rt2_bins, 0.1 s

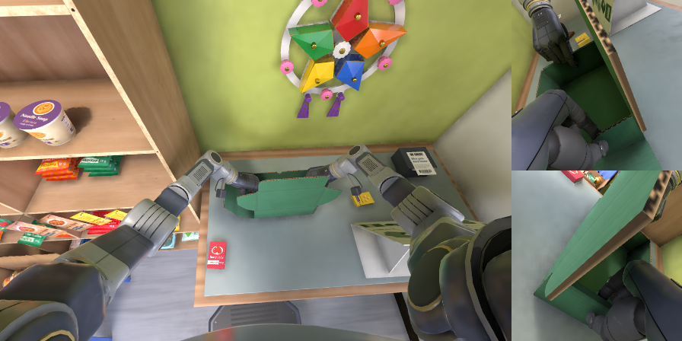R 486 -268 897, 2 2 -100, 6 100 2, 0, tips 14 42 123, 16 59 124, 7 45 58, -10 43 56, -22 42 51. L 472 -29 903, -19 -9 -98, -5 100 -8, 0, tips 16 -42 123, 16 -53 126, 6 -45 63, -10 -43 56, -22 -42 51. Base. Head -6 57. Camera 96 -4 1689, 54 -6 -84, -10 -99 0

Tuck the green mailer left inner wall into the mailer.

0 128 128 132 128 128 128 255 128 128 128 128 128 128 128 128 128 128 128 128 128 128 128 128 128 128 128 128 128 255 126 138 135 125 116 138 128 128 128 128 128 128 128 128 128 128 128 128 128 128
